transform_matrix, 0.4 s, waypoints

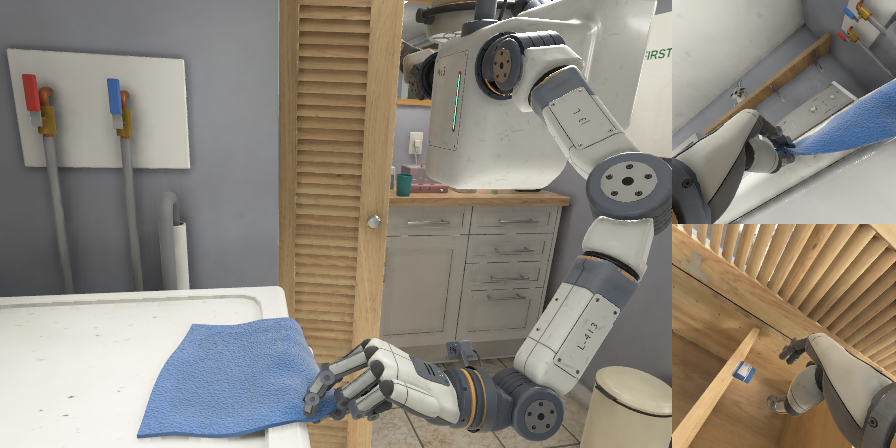R 398 -345 1170, 99 -3 -12, 3 100 -1, 59, tips 15 10 124, 24 84 126, 6 83 125, -10 40 66, -22 39 59. L 406 422 953, 86 -8 -50, -50 5 -87, 0, tips 15 -39 126, 24 -52 126, 7 -53 126, -10 -43 56, -22 -42 51. Camera 471 789 1256, -19 -95 -26, -98 19 4
right matrix: -0.121 0.032 0.992 0.398 -0.002 0.999 -0.033 -0.345 -0.993 -0.006 -0.121 1.170; gripper: 0.059; thumb: 0.015 0.010 0.124; index: 0.024 0.084 0.126; middle: 0.006 0.083 0.125; ring: -0.010 0.040 0.066; little: -0.022 0.039 0.059
left matrix: -0.089 -0.498 0.862 0.406 -0.996 0.046 -0.077 0.422 -0.001 -0.866 -0.500 0.953; gripper: 0.000; thumb: 0.015 -0.039 0.126; index: 0.024 -0.052 0.126; middle: 0.007 -0.053 0.126; ring: -0.010 -0.043 0.056; little: -0.022 -0.042 0.051

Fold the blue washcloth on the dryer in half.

right matrix: -0.121 0.032 0.992 0.399 -0.003 0.999 -0.032 -0.345 -0.993 -0.007 -0.121 1.170; thumb: 0.015 0.009 0.125; index: 0.024 0.083 0.126; middle: 0.006 0.084 0.125; little: -0.021 0.039 0.059
left matrix: -0.082 -0.513 0.854 0.408 -0.997 0.046 -0.068 0.421 -0.004 -0.857 -0.515 0.953; thumb: 0.016 -0.055 0.120; index: 0.022 -0.043 0.122; middle: 0.006 -0.045 0.123; ring: -0.011 -0.043 0.056
